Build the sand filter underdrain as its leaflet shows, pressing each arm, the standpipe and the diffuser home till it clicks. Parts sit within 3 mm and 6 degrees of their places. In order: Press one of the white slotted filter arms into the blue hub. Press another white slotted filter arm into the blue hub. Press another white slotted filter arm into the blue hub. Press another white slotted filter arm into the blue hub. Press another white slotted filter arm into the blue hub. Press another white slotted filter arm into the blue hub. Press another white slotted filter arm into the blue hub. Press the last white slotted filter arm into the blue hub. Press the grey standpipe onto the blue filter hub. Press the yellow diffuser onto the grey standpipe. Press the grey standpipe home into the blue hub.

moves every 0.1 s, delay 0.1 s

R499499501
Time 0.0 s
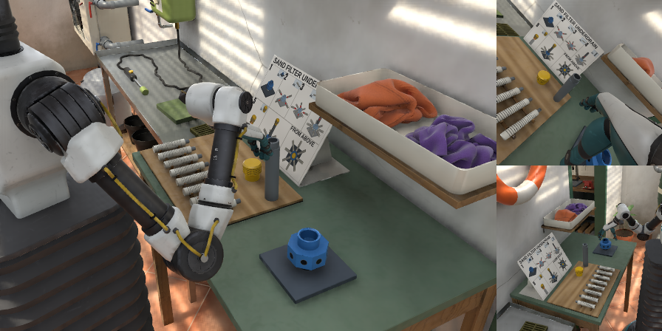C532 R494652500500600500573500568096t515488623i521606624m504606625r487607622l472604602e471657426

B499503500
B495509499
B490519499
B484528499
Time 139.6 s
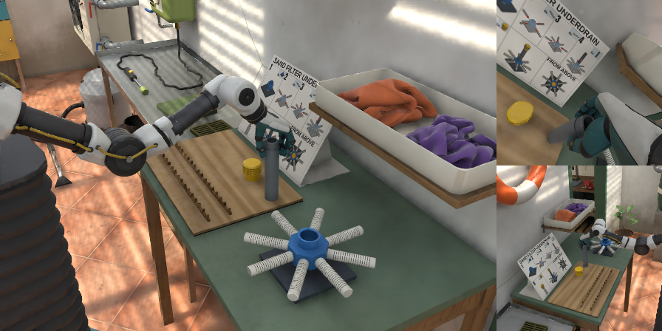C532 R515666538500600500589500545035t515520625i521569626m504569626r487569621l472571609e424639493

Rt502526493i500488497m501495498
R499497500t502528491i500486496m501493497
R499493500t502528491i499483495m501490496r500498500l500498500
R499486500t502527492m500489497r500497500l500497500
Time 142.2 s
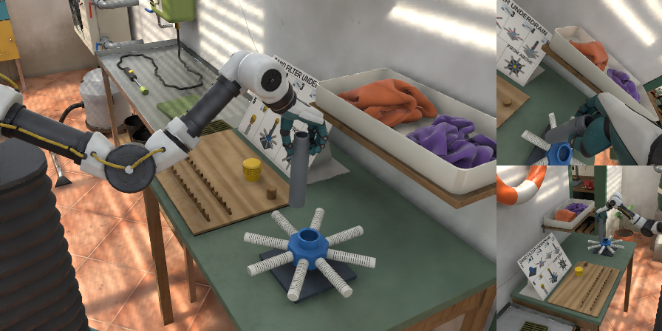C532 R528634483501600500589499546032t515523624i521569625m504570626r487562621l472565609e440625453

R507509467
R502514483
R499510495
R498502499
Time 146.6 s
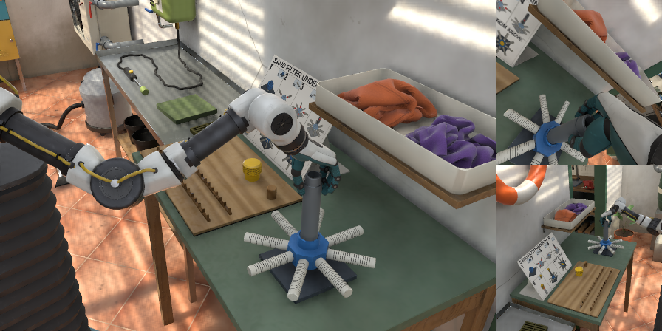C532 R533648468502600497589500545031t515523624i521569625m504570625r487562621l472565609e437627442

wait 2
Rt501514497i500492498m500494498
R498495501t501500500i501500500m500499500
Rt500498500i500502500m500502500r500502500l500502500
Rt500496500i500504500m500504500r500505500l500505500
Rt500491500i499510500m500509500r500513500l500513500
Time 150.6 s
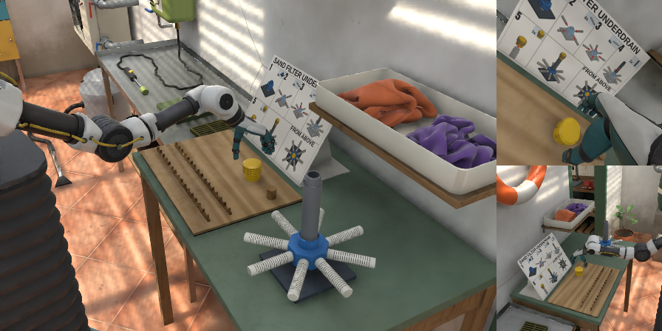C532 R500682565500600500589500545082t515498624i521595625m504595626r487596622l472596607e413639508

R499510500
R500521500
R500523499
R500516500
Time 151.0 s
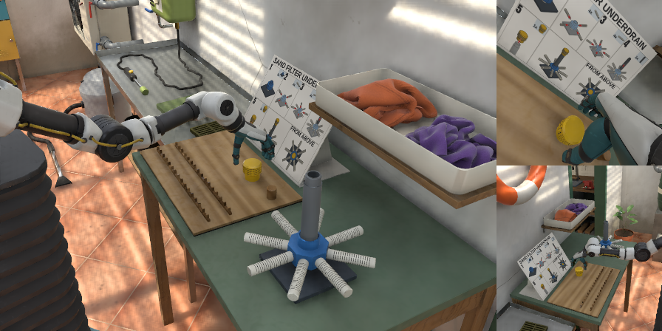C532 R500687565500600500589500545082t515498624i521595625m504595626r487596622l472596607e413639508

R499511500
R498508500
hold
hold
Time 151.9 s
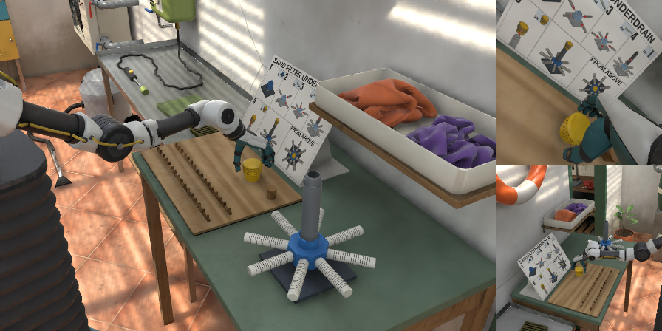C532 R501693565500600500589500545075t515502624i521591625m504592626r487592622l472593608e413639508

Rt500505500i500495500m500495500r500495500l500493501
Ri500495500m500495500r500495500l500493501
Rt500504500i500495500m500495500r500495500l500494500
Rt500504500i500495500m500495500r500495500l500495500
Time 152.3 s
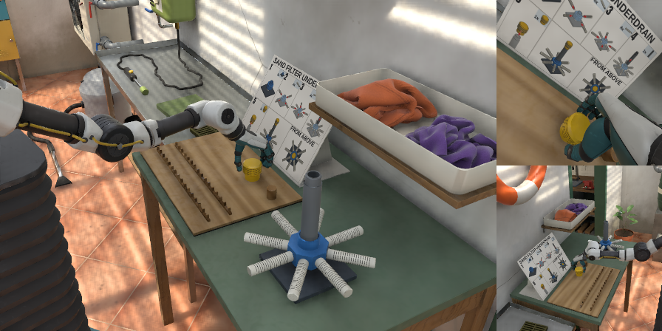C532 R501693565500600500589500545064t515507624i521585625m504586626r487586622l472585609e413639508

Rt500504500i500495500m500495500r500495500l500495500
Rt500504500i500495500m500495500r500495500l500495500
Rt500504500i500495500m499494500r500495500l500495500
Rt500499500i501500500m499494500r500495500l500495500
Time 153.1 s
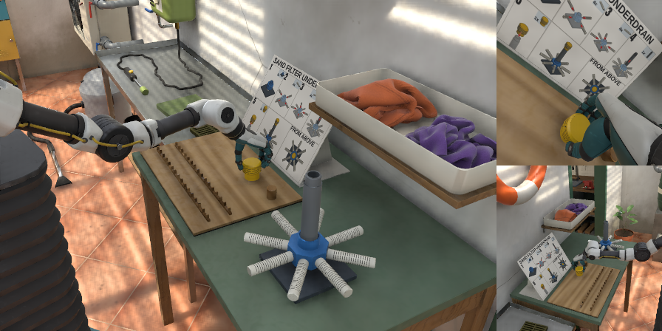C532 R501692565500600500589500545052t515512624i521578625m504580626r488574622l472576609e413639508

R499486500t501522496i500486498m500491498r500498500l500498500
R499484500m500490498
R498486500
Rr500497499
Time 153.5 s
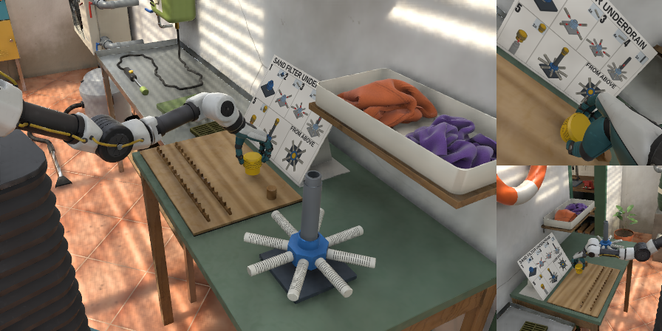C532 R501687565500600500589500545050t515514624i522578625m504580625r487573622l472574609e413639508

hold
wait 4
R499498500
hold
hold
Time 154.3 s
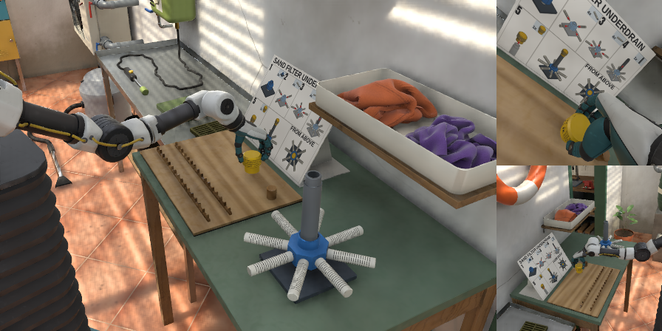C532 R501686565500600500589500545050t515513624i522578625m504579625r487572621l472574609e413639508

hold
R503481491500505500500
R507464482500511500500
R511453470500514500500
R511455463500514500500
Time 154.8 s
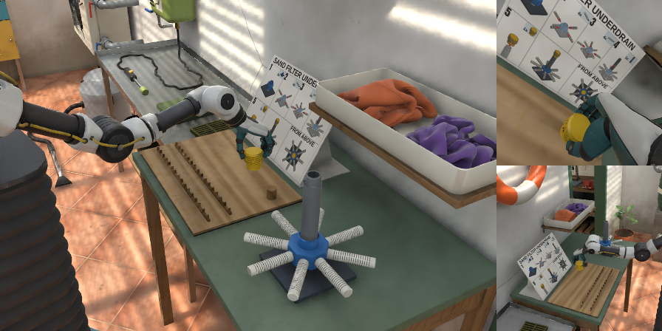C532 R503679561500600500592500539050t515513624i522578625m504579625r487572621l472574609e414639508

R512456458500513500500
R513456456500513501500
R514456454500513501500
R515457452500513500500
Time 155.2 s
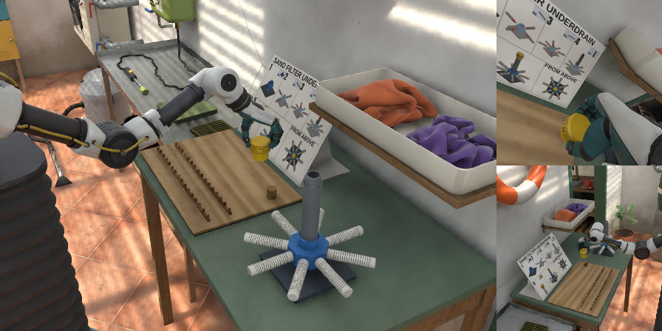C532 R507664548500600501597500523050t515513624i522578625m504579625r487572621l472574609e418640502

R516458450500513500500
R516460449500513500500
R516462450500513500500
R515462450500513500500
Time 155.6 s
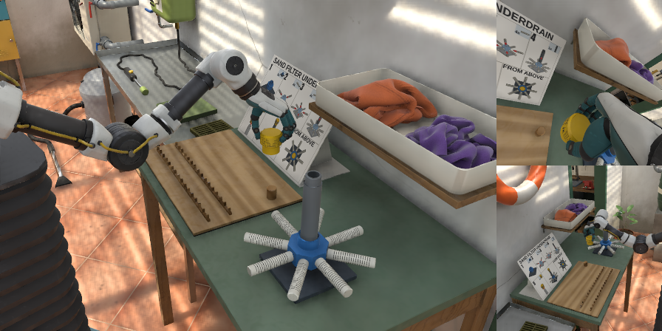C532 R514646525500600502600500503050t515513624i522578625m504579625r487572621l472574609e427636493

R515464449500513501500
R515466448500514500500
R515469446500514500500
R516471445500515500500
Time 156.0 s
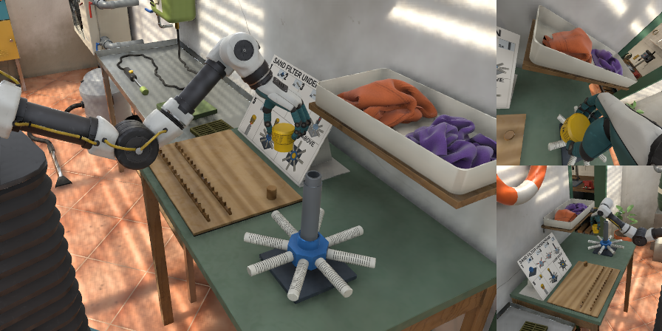C532 R521632504500600502599501484050t515513624i522578625m504579625r487572621l472574609e435629484

R518474444500516500500
R518479446500516500500
R517487449500516500500
R515494455500516499500
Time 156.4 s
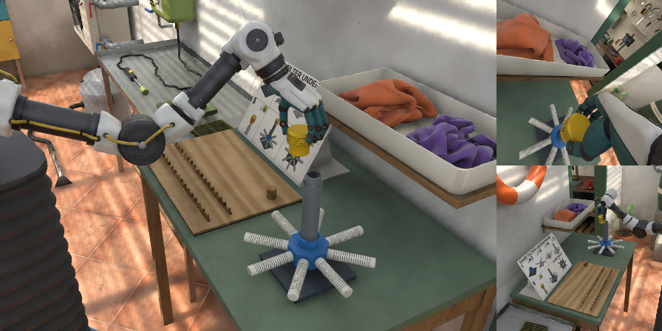C532 R529623482500600503593501463050t515513624i522578625m504579625r487572621l472574609e442620474

R509504470500513499500
R504509485500509499500
R501509496
R499503499499502500500
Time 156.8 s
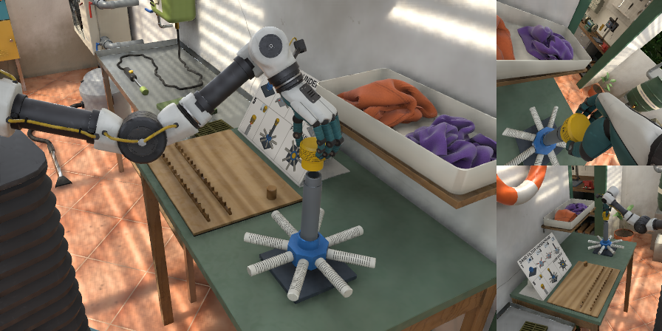C532 R533624468501600503585501447050t515513624i522578625m504579625r487572621l472574609e444617469

hold
hold
R498497500
hold
hold
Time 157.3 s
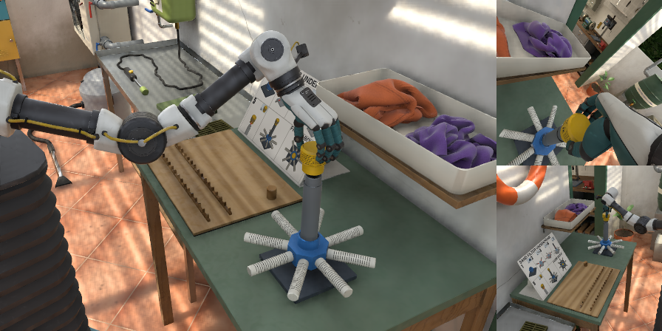C532 R534625468501600503584501445050t515513624i522578625m504579625r487572621l472574609e444617469

Rt500523496i498486497m502492498r500499500
hold
hold
hold
R497498500
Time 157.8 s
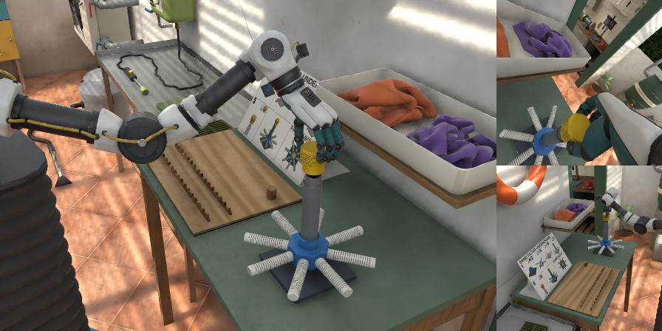C532 R534625468501600503584501445050t514513624i521577625m505579625r487572621l472574609e444617469

hold
hold
hold
R499501500
R501503500
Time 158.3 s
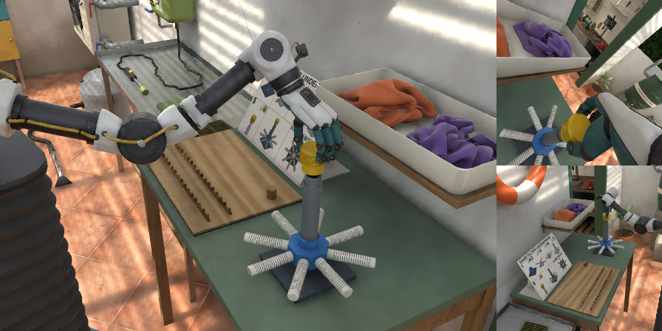C532 R533625468501600503584501445050t514513624i521577625m505579625r487572621l472574609e444617469

R500504500
R499502500
R498502500t502523496i499487498
R499502500
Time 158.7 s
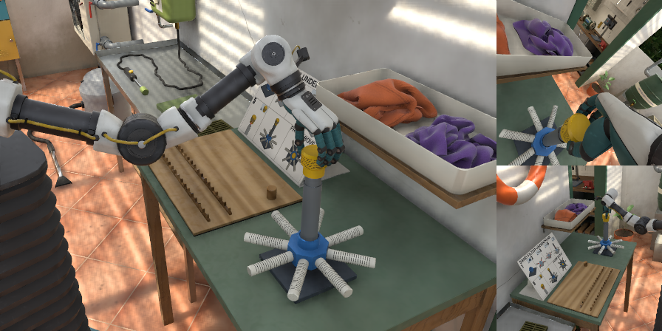C532 R534627468501600503584501445050t514513624i521577625m505579625r487572621l472574609e443618469

R498502500
R498502500
hold
hold
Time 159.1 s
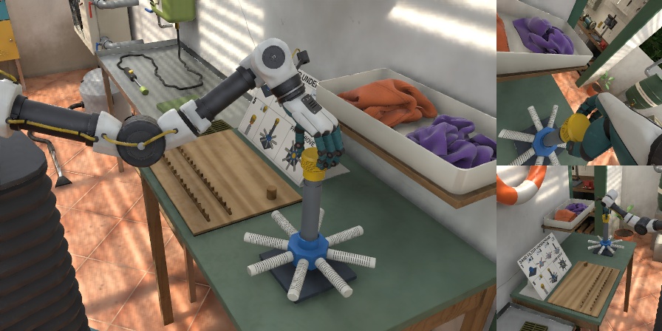C532 R534629468501600503584501445050t515513624i521578625m505579625r487572621l472574609e443619469

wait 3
R498501500
R498504500500500499500
R498506500
R498506500
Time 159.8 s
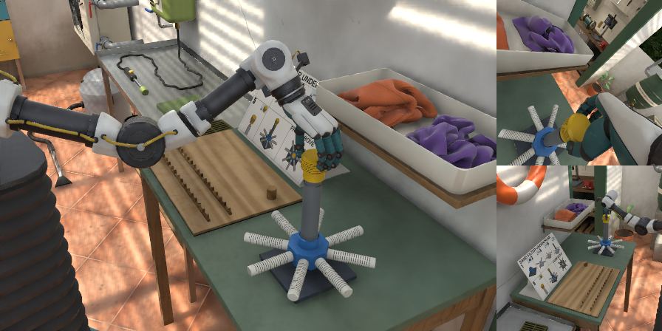C532 R534630468501600503584501445050t515513624i521578625m505579625r487572621l472574609e443620468

R498506500
R498505500
R498505500
R498507500
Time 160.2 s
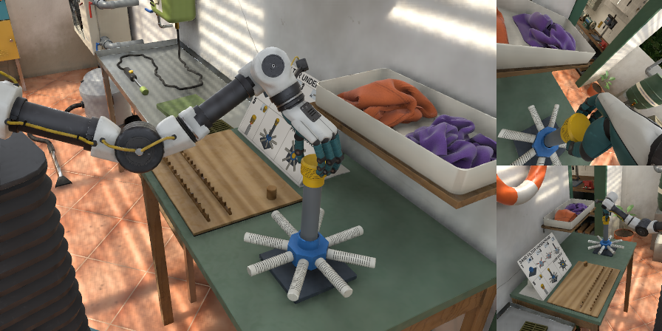C532 R534633468502600503584500445050t515513624i521578625m505579625r487572621l472574609e442622468

R498507500
hold
hold
hold
hold
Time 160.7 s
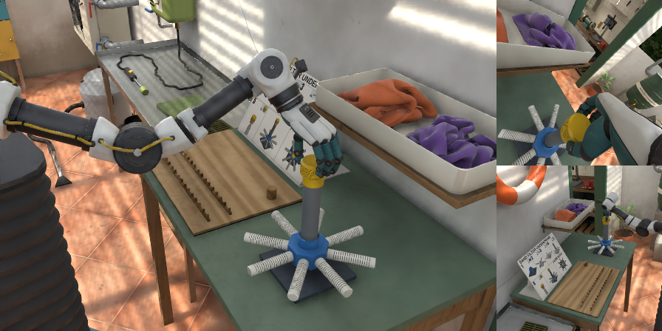C532 R534633468502600503584500445050t515513624i521577625m505579625r487572621l472574609e442622467

R499502501t502523496i500487498m500492499
R499498501t502517498i500490499m500494500
R498498501t500506500i500497500m500498500r500499500
Rt500499500i499501500m500501500r500501500l500501500
R497498501t500497500i499503500m500503499r500503500l500504500
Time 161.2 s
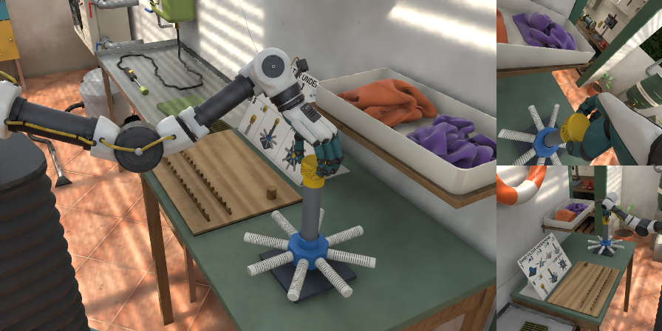C532 R534633468501600503584500445051t515513624i521578625m505579626r487572621l472574609e442622467

Rt500495500i499505500m500505500r500506500l500506500
Rt500490500i500512500m500512500r500514501l500517499
Rt500492500m500509500r500515500
Rt500496500i501506500m500505500r500512500
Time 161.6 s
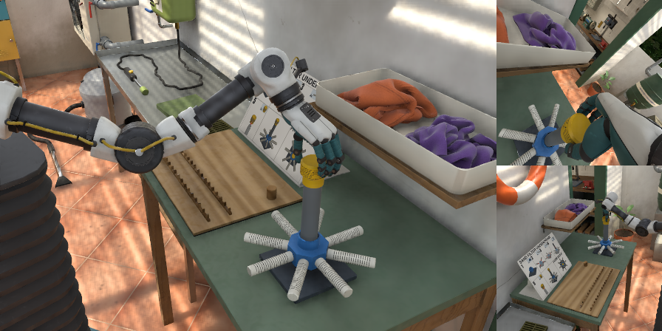C532 R534633468501600503584500445059t515509624i520582625m505583625r487576621l472579609e442622468

R498495500
R498482499501501498500
R497469498503503496500
R491473495507507490500
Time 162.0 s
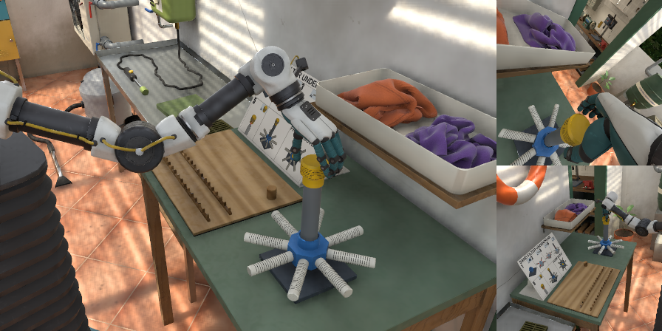C532 R534631468502600503583500445073t515503624i521590625m504590625r487591622l472592608e442621468

R484490492511511486500r500497500l500498501
R480504490511512483500t500506500i500497500m500498500
R479508490509513482500t500503500m500497500
R479511492507514482500t500508500i500496500
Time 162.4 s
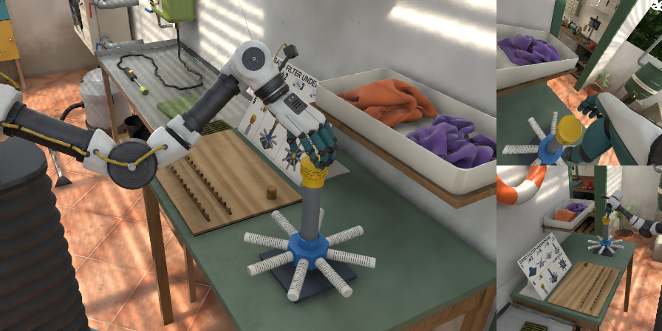C532 R530626466521597513575493434071t515504624i521590625m504590626r487589622l472591609e439628456

R480512493506515481500t500500499i499500500m499500500
R483515495506515481500t500499500i500500499m500499500
R485520496507516481500i500501500
R487527497509516482500m500499500
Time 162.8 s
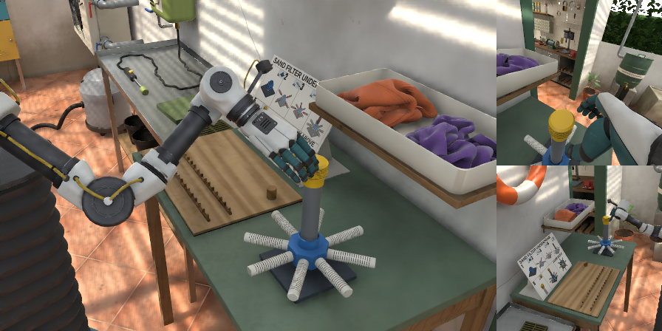C532 R524631463549586514556481419065t515508624i521587625m504588626r487588622l472590609e429640442

R488533498512514484500
R490538499514511486500
R491539500516507487500
R492537501516504488500
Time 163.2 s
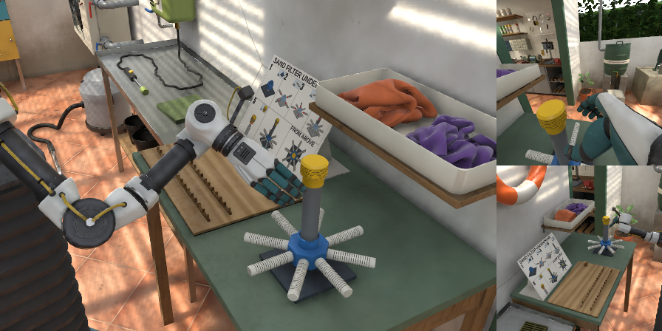C532 R520643462570570514535484408067t515506624i521588625m504587626r487588622l472590609e418649437

R494531503515502490500
R502520505511501492500
R509509506507501495500
R509502504
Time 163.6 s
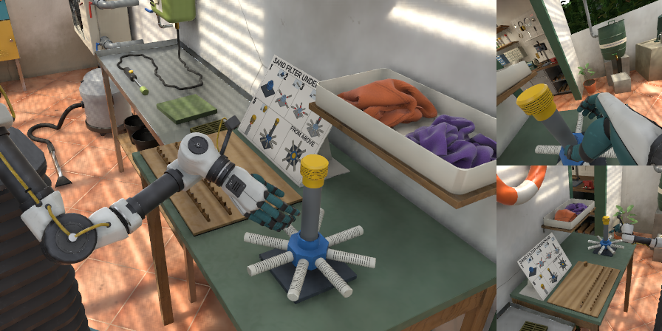C532 R519656463580555524530498405067t515506624i521588625m504587626r487588622l472590609e410653433

hold
hold
hold
hold
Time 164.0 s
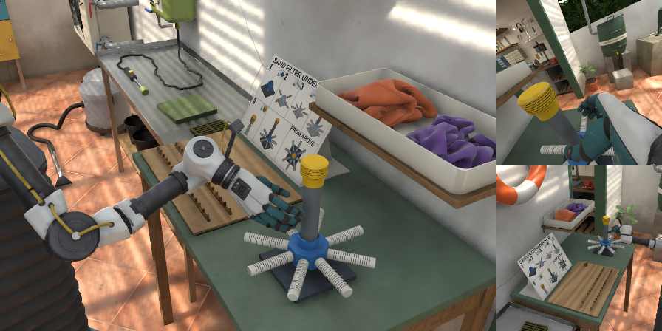C532 R522657464581553525529500404067t515506624i521588625m504587626r487588622l472590609e411654435

hold
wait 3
R500498501
hold
hold
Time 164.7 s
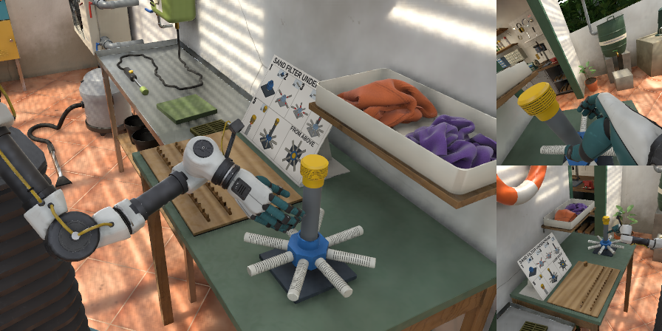C532 R522657464581553525529500404067t515506624i521588625m504587626r487588622l472590609e411654435

hold
R509499503
R519499505
R523499507
R520499508
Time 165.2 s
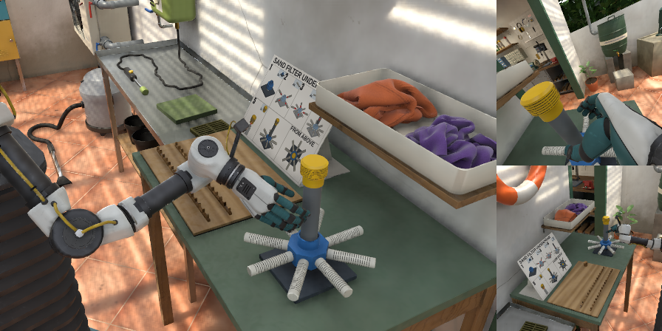C532 R526657464581553525529500404067t515506624i521588625m504587626r487588622l472590609e413654439

R513498506500500499500
R507497503
R502498501
hold
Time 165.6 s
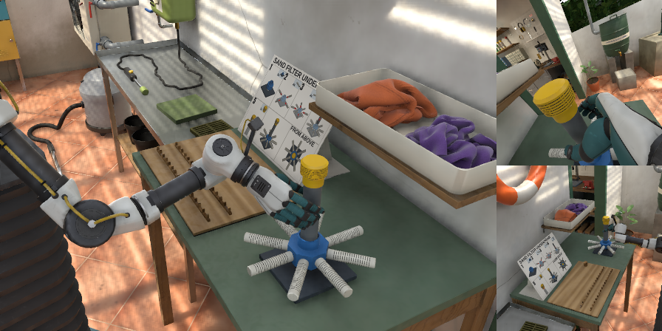C532 R532657467581553525529500404067t515506624i521588625m504587626r487588622l472590609e417653445

hold
Rt500505500i500495500m500495500r500495500l500495500
hold
Rm500495500r500495500l500496500
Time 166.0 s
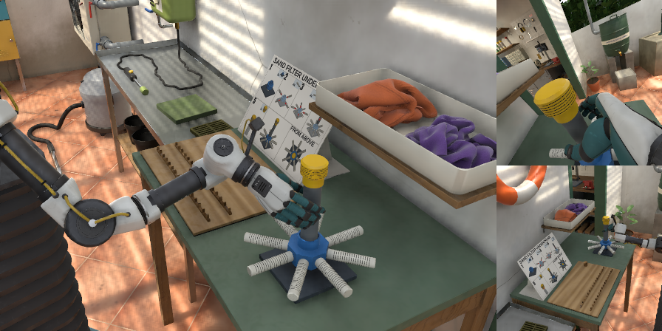C532 R533657467581553525529500404062t515508624i521585625m504585626r487585622l472587609e417653446

Rt500504500i500495500m500495500r500495500l500495500
Rt500504500i500495500m500495500r500495500l500494500
Rt500504500i500495500m500495500r500495500
Rt500504500i500495500m500494500r500495500l500495500
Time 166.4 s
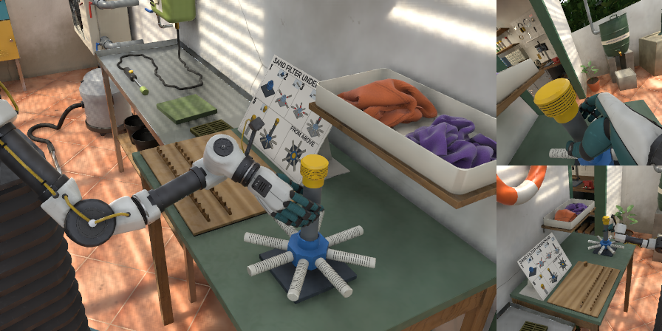C532 R533657467581553525529500404051t515513624i521579625m504579626r487579622l472580609e417653446

Rt500504500i500495500m500494500r500495500l500495500
Rt500504500i500495500m500494500r500495500l500495500
Rt500504500i500495500m500494500r500495500l500495500
Rt500504500i500495500m500494500r500495500l500495500
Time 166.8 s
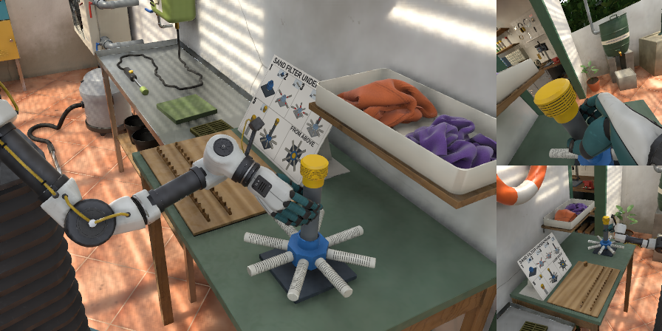C532 R533657467581553525529500404042t515517624i521574625m504573626r487574622l472575609e417653445

Rt500505500i500495500m500494500r500495500l500495500
Rt500500499i500495500m500500499r500495500l500495500
R498501501i500497500r500495500l500495500
R498503501t501512498i500495499m500495498r500495500l500496500
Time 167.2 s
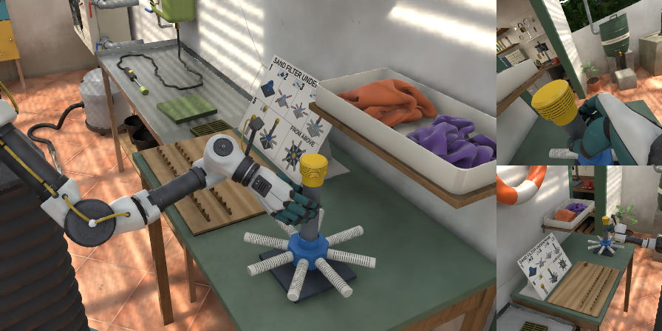C532 R533657467581553525529500404037t515518624i521569626m504570626r487567622l472568609e417653445

R499505501t502524495i500491497m500492498
R499504501t502531492i499486496m500490498r501496499
R499504501i499485495m500489497r501495498
Rt500528492i499484495r501494498l500499500
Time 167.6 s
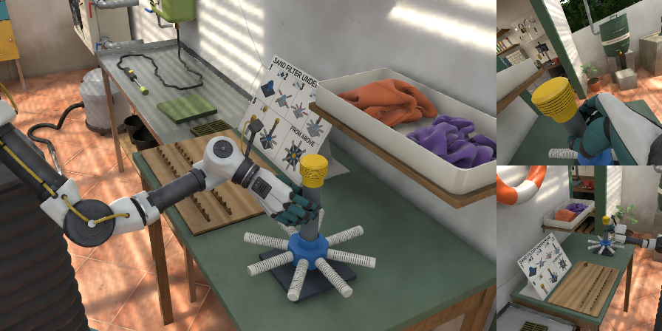C532 R533658467582552524529499404033t517522624i521569626m504570626r488565622l472565609e416653446

hold
Rr500495498
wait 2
R499499501
R499495501
R499493501
R499492502
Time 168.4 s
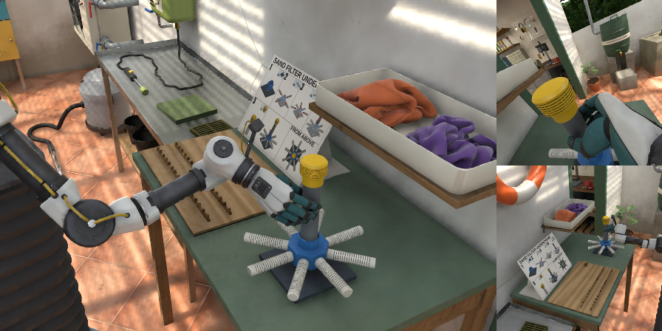C532 R533658467581553525529500404033t516521624i521568625m504569626r487565621l472564609e417653446

R499492502
hold
hold
Rt501528492m501488496r501496499
hold
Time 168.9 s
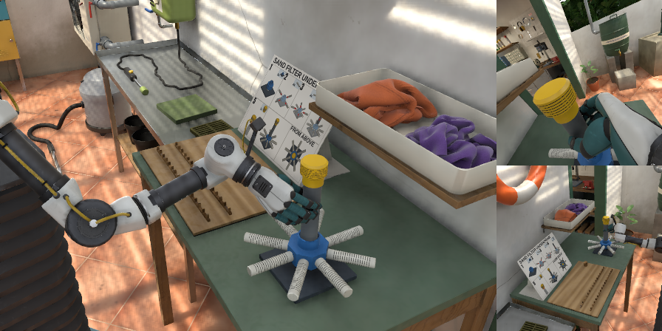C532 R533657467581554524529500404033t515522624i521568625m503569626r487565621l472564609e417653446

hold
R498495502
R498496502t501521495i500488497m501491497r501496499
R498497502t500507499i500496499m500497499r500499500
Rt500499500i500501500m500501500r500501500l500501500
Rt500497500i500503500m500503500r500503500l500504500
Rt500495500i500504500m500504500r500505500l500506500
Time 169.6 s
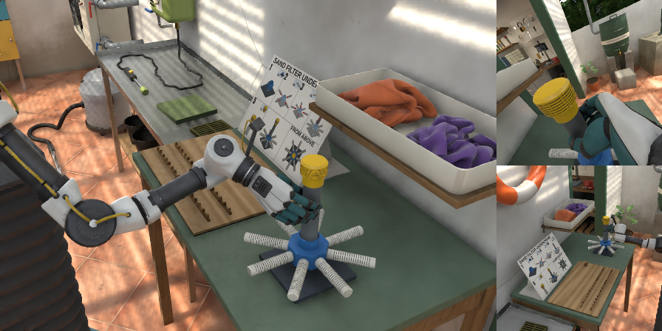C532 R533657467581553524529500404035t515521624i521570626m503571626r487567622l472564609e417653446

R499497501t500484499i500516499m501511499r500516500l499522500
Rt500485500i500520499m501519499r500525499l499522500
Rt500490500i500514499m501515499r501517499l500517499
Ri500504500m500507500r501507499l502506499
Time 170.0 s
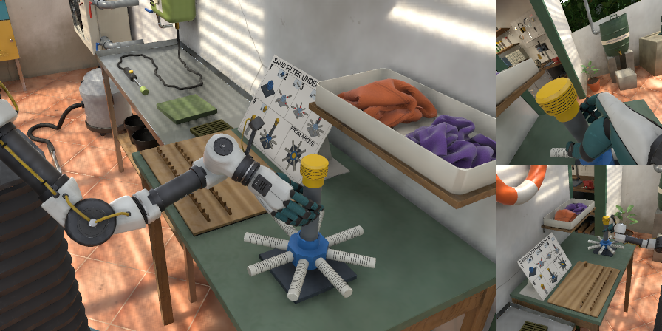C532 R533657467581553525529500404061t515508624i521585625m504583626r487582622l471584610e417653446

Rm500499500
R496498499m500498500
R483498496i500499500
R468496491
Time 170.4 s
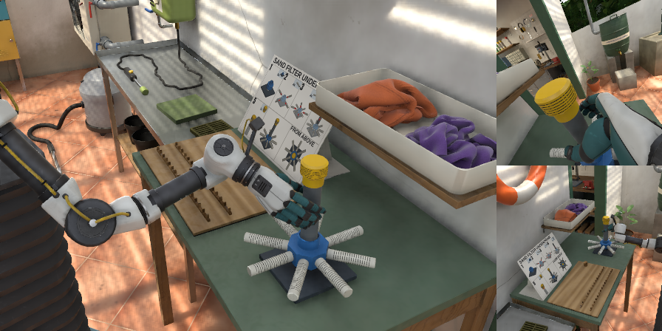C532 R533657467581553525529500404069t515505624i521589625m504589625r488589621l473590609e417653446

R456489486
R453480484
R456472487
R462469490
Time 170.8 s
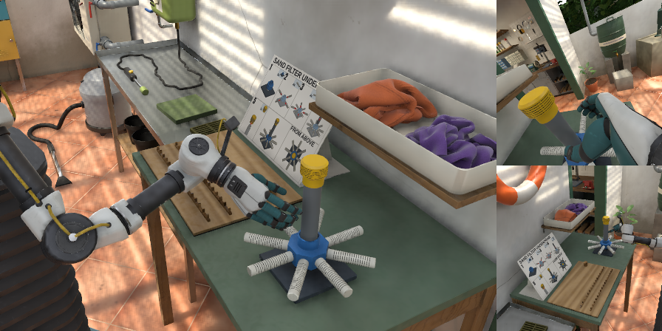C532 R518653462581553524529500404069t515505624i521588625m504588625r488589621l473590609e410652429

R471476494
R480486496
R489494499
hold
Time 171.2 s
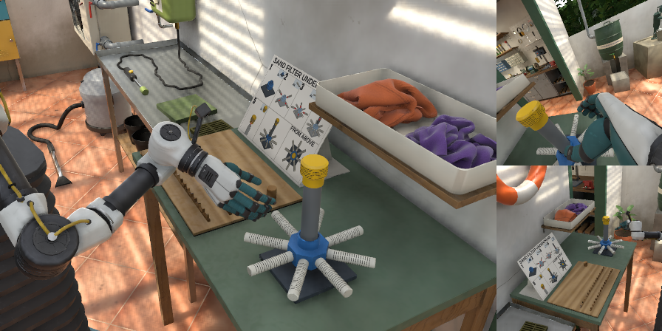C532 R506645459581553525529500404069t515505624i521588625m504588625r488589621l473590609e410640412

hold
hold
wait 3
R500499502
hold
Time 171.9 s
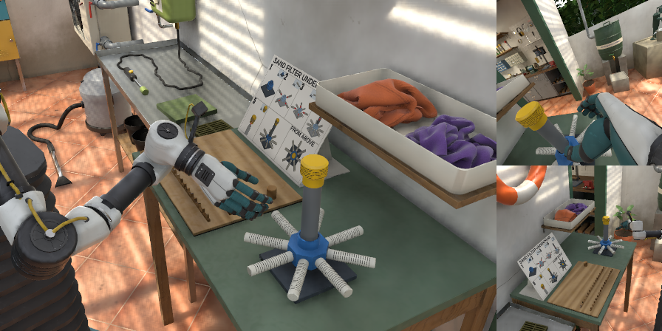C532 R504644458581553525529500404069t515505624i521588625m504588625r488589621l473590609e410639411

hold
hold
hold
hold
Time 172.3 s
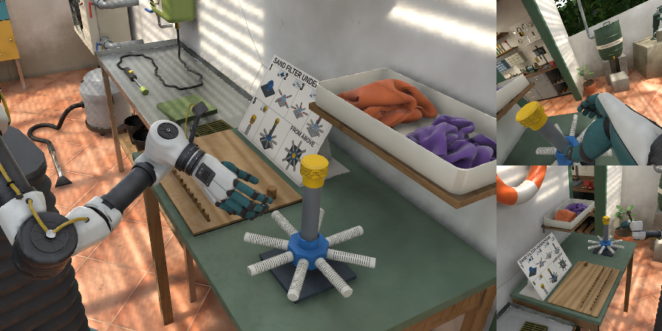C532 R504644459581553525529500404069t515505624i521588625m504588625r488589621l473590609e410639411

hold
hold
hold
hold
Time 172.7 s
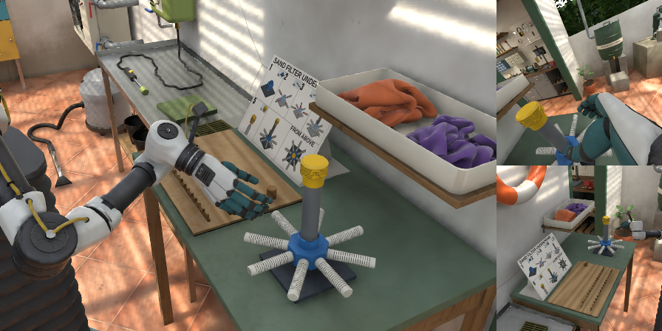C532 R504644458581553525529500404069t515505624i521588625m504588625r488589621l473590609e410639411

hold
hold
hold
hold
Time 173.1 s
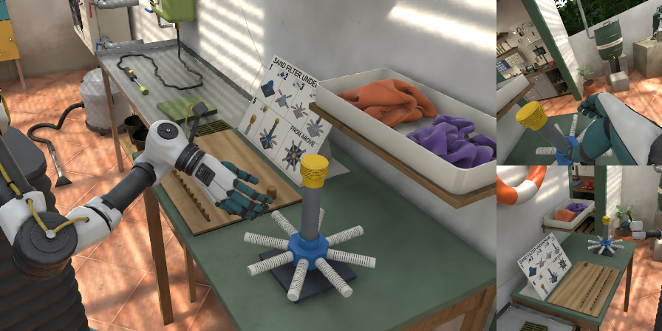C532 R504644458581553525529500404069t515505624i521588625m504588625r488589621l473590609e410639411

done
